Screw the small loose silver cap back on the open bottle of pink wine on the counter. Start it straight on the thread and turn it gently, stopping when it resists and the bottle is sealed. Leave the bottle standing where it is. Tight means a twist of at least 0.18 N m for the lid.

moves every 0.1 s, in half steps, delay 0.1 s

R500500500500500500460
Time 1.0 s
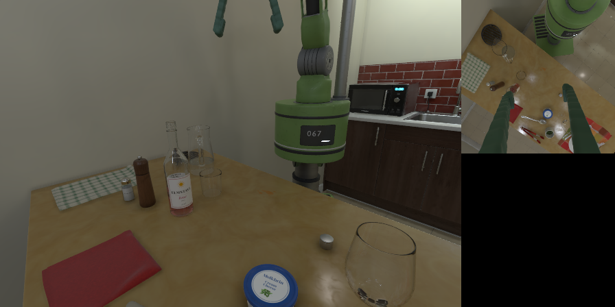C519 R513474425500600500599500490140e576389498

R508504489500496500460
R520512471500490500460
R533524450500486500500
R544536436500482500460
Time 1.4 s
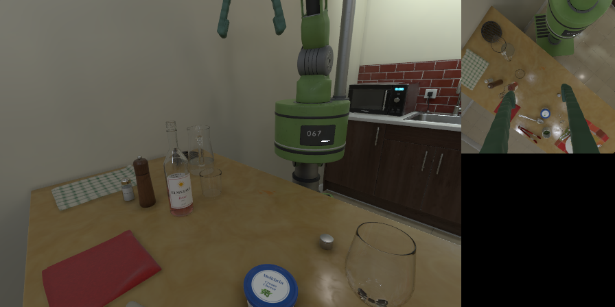C519 R518477419500600500600500496125e576390495

R549544428498480500460
R551550427498482500460
R551556427498482500460
R549562428498480498460
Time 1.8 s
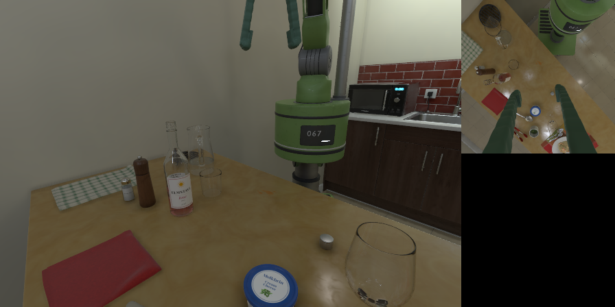C519 R529488403499600501599501511099e576393486

R546568432498480498460
R544572434498480500460
R543576438496480499464
R540580443496480499500
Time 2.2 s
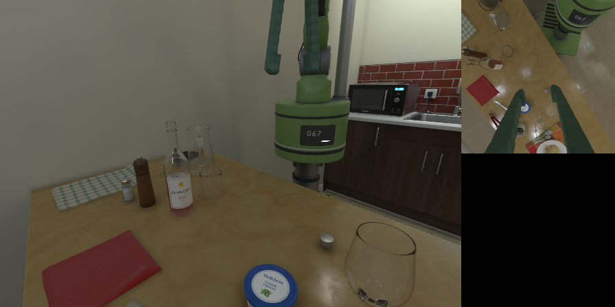C519 R539504388500600501596500526066e576398474

R536584449498482500500
R531588450498482500500
R529592454496480499500
R528594460496480499500
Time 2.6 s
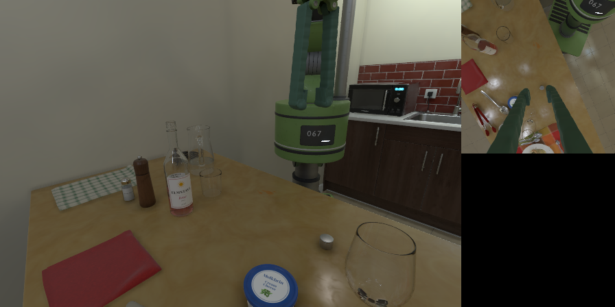C519 R546523377500600501591500540048e575406462

R525596463498480500500
R523600465498480500500
R518602470496480499500
R515602478496482499500
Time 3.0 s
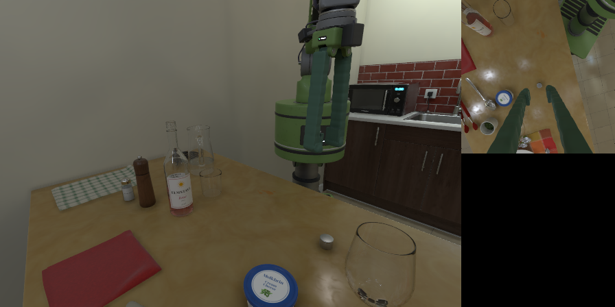C519 R551546369500600501584500554048e575416450

R513602482498482500500
R511604481498480500500
R510602485498480500500
R507594493498480500500
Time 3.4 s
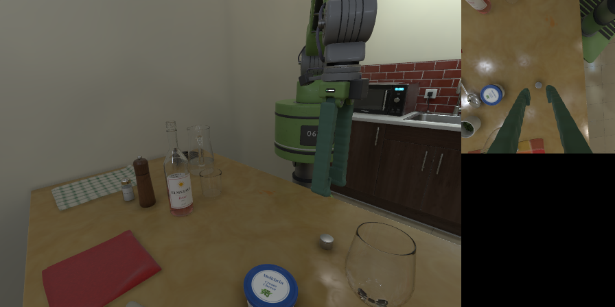C519 R554569366500600501575499566048e574428439

R505580497498480500500
R503568496498482500500
R500552498498484500500
R500536500498486500500
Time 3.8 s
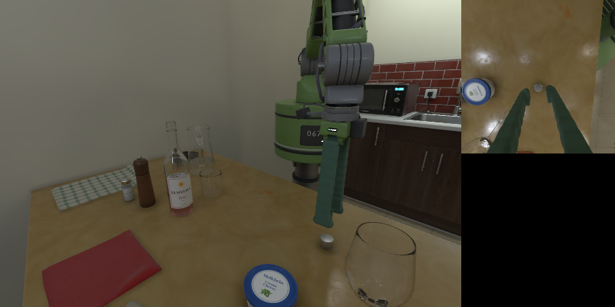C519 R555584365500600501565499576048e573437434

R500522500498492502500
R500512500
R500504500
hold
